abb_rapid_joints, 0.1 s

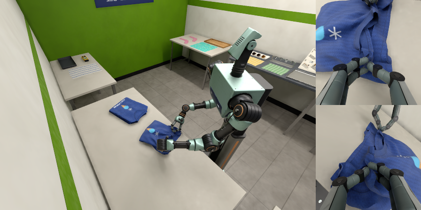R joints -27 -4 105 48 -54 -18, 370 -72 840, 48 62 -61, 87 -25 42, 0, tips 0 -5 142, 12 7 144, -12 8 144. L joints 15 -4 77 25 -96 -33, 482 95 852, -7 -48 -87, -82 53 -23, 0, tips 0 5 141, 12 -8 145, -12 -6 144. Torso joints 827. Base. Camera 538 749 1895, -2 -75 -67, -100 3 0
T_ROB_R: MoveAbsJ [-26.7,-4.1,105.0,47.7,-54.1,-18.5], vmax, fine, tool0;
T_ROB_R: g_MoveTo 0.0;
T_ROB_R: Set_thumb [0.0,-4.7,141.6];
T_ROB_R: Set_index [11.5,7.2,144.3];
T_ROB_R: Set_middle [-11.5,8.5,144.5];
T_ROB_L: MoveAbsJ [14.9,-4.0,77.4,25.3,-95.6,-33.1], vmax, fine, tool0;
T_ROB_L: g_MoveTo 0.0;
T_ROB_L: Set_thumb [0.0,4.8,141.5];
T_ROB_L: Set_index [11.5,-8.1,145.0];
T_ROB_L: Set_middle [-11.5,-6.5,144.1];
Set_torso [827.1];
Set_base [0.0,0.0,0.0];

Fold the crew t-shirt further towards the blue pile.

T_ROB_R: MoveAbsJ [-26.4,-4.1,108.5,44.7,-57.8,-12.2], vmax, fine, tool0;
T_ROB_R: Set_thumb [0.0,15.2,129.4];
T_ROB_R: Set_index [11.5,-10.6,135.8];
T_ROB_R: Set_middle [-11.5,-8.8,136.1];
T_ROB_L: MoveAbsJ [15.6,-3.9,77.8,26.5,-96.4,-32.2], vmax, fine, tool0;
T_ROB_L: Set_thumb [0.0,-15.1,129.4];
T_ROB_L: Set_index [11.5,10.7,135.7];
T_ROB_L: Set_middle [-11.5,10.1,135.7];
